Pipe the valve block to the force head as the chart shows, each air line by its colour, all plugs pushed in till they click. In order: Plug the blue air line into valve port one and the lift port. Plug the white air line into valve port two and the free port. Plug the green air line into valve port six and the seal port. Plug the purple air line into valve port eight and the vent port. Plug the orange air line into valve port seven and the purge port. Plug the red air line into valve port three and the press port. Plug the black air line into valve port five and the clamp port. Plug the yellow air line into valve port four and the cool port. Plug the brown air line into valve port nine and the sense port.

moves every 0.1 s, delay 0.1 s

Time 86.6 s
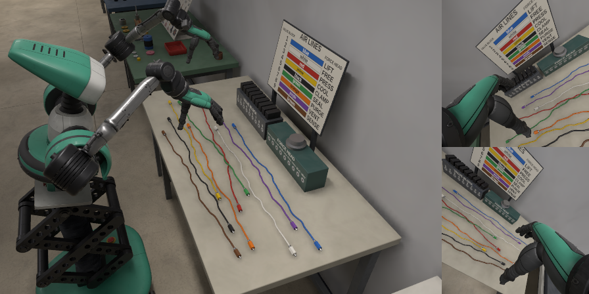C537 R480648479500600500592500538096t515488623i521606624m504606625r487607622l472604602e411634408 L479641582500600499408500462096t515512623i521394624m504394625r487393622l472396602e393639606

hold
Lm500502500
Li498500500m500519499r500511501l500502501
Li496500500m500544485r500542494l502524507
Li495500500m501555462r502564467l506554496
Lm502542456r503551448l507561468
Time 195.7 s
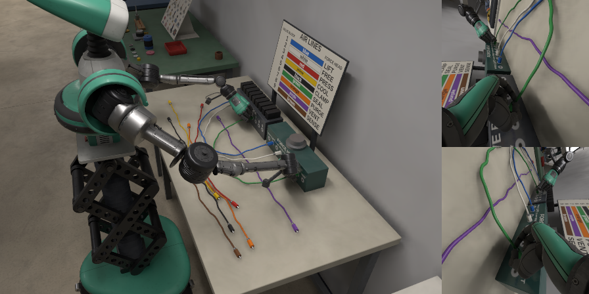C537 R567730511552583520462502593000t518536606i518556609m506544565r490543558l478541552e481663448 L528733612552583520465500594000t517465606i518445609m507455563r490457556l478459551e415680621

Rt500493501i499508499m500500505r500498507l500499505 L499498500t500506501i499491499m500500508r500503507
R499497500t500493500i499509499m500500504l500499503 L499497499t500508501i499490499m500500509r500502507l501501507
R497492499t500495500i499506500m500500503r500499505 L498493499r500501505
R494486497500501499500i500502500m500500505r500500502l500500502 L495490498t500502499i500498500r500500502l500501502
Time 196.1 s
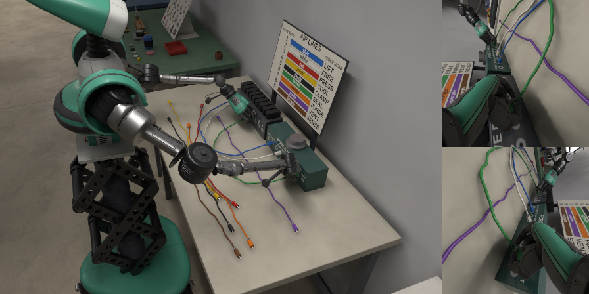C537 R566729510552583520462502593010t517529606i518565607m506544570r490540565l478540556e481662446 L528732611552583520465500594011t517471607i518435608m507456573r490460564l479461559e415680621

R484484492502505495500 L484486495500496500500r500500502l500500501
R475486487503510492500r500500501 L473485492500491499500r500500501
R476490482503514492500l501500501 L471488493500486499500
R484494481503517493500l501499502 L476493498500483499500
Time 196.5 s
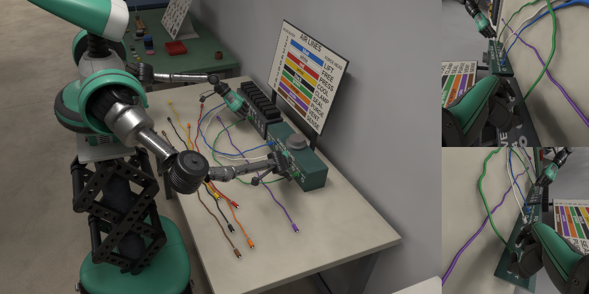C537 R559723505562577515475502597011t517529606i518565608m506544574r490540566l478540558e473658430 L519726609550582527454499589011t517471606i518435608m507456574r490460566l479461560e403681626

R494499480502519495500l501499501 L484499503500482499500
R500503479500519496500 L489502506501482498500
R503502481500516497500 L492503507501484499500
R501502485500514497500 L493502506501487499500
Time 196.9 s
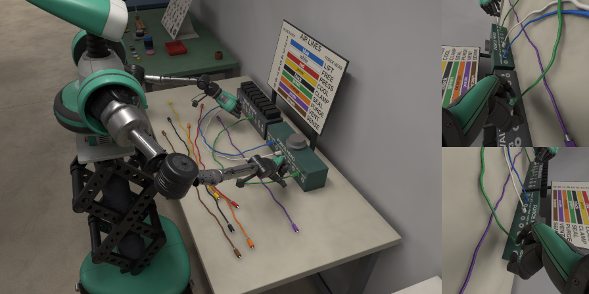C537 R558724496568573499500501600011t517529606i518565608m506544574r490540566l479539559e468652422 L513726612544581539433500574011t517471606i518435608m507456574r490460566l479461560e395684626

R501502485500513497500 L494501505501488499500
R501502483500515497500 L493502506501485499500
R502502480499518497500 L491503507501483499500
R503503478499520496500 L491503508501482499500
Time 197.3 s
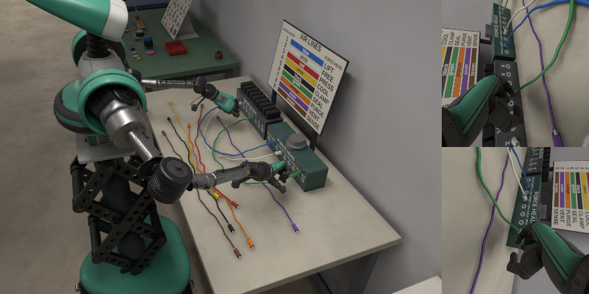C537 R558724490569571487518500598011t517528606i518565608m506544574r490540566l479539559e465655421 L510727614537580547421500561011t517471606i518435608m507456574r490460566l479461560e393687623

R503502477499520496500 L491503508501481499500
R503502477499520497500 L491503508501481500500
R503502478499520498500 L491503508501481500500
R502503478499521499500 L491503509500481500500
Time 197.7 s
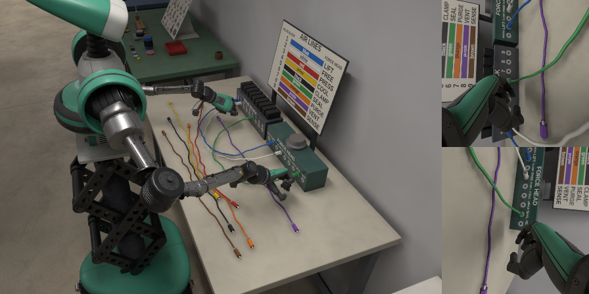C537 R559726479564568465548499588011t517528606i518565608m506544574r490540566l479539559e458664420 L505728619522579557406501535011t517471606i518435608m507456574r490460566l479461560e390694614

R502504478500520501500 L491504508499482501500
R502504479501519503500 L491503508499482501500e503506487
R502504479503519504500 L491504508498482501500
R502503480505519504500 L491504508497482501500
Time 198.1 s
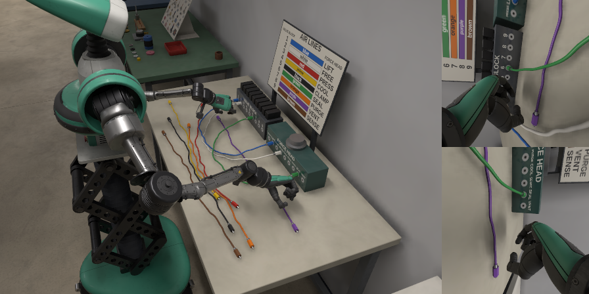C537 R560727469550572451570500571011t517528606i518565608m506544574r490540566l479539559e457667422 L501730622506581559400500509011t517471606i518435608m507456574r490460566l479461560e391697608

R501504480506518505500 L491504508497482500500
R501504481507517506500 L491504508496482500500
R501504482508516506500 L492504508496482500500
R502503483508515505500 L492503508496483500500
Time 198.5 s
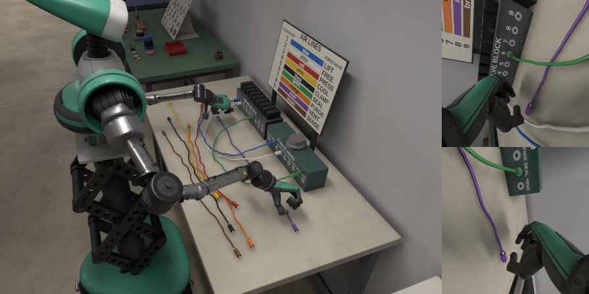C537 R560730461531580449586500552011t517528606i518565608m506544574r490540566l479539559e458669423 L496732625491584554401500483011t517471606i518435608m507456574r490460566l479461560e393699602

R502503484508514504500 L493503507496485499500
R501502487506512503500 L494502505497489499500
R500501491504508502500 L496501504498492500500
R500500496 L498501502499496500500
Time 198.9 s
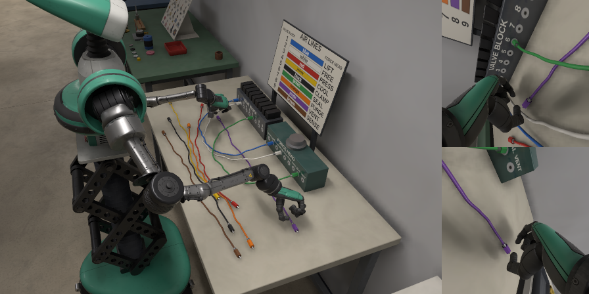C537 R560731455518586453593500536011t517528606i518565608m506544574r490540566l479539559e459669424 L493733627483586547406500466011t517471606i518435608m507456574r490460566l479461560e395700599

R500500499501501500500
hold
hold
hold
R501503501497501499500t500502500i500499500r500500499 L501502498503500501500t500499500i500501500
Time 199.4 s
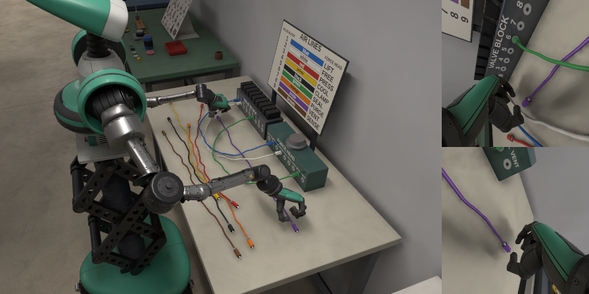C537 R560731455518587453593500536011t517528606i518565608m506544574r490540566l479539559e458669424 L493733628483587547406500465011t517471606i518435608m507456574r490460566l479461560e395700599

R502506503493502498500t500504499i500496499m500500498r500500498l500500499 L501505496507500502500t500496499i500504499m500500498r500500498l500500499
R503509505490503496500t500501500i500499500m499500500r500500499l500500501 L502509493510500503500t500499500i500501500m499500500r500499500l500501500
R504510505488503496500m500500501l500500501 L503511493511500504500r500500501
R502513504489503497500m500500501r500500501l500500501 L503513494510500504500m500500501r500500501l500500501
